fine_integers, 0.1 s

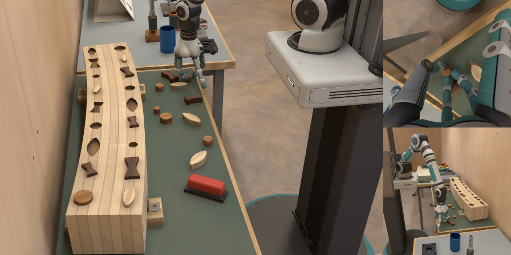R 354 -379 26, -1 0 -100, 100 1 -1, 18, tips 0 -17 147, 110 -36 131, 10 13 148, -11 15 147, -113 -37 129. Base. Camera 580 1144 826, -13 -82 -56, -99 15 0
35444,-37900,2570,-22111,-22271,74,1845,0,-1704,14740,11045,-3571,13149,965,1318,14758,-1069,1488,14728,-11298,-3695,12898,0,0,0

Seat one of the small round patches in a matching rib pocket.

35445,-37859,3164,-22108,-22268,71,168,0,-104,13740,10745,-3471,13449,65,117,13858,-269,387,13928,-10698,-3495,13398,-3,-5,0
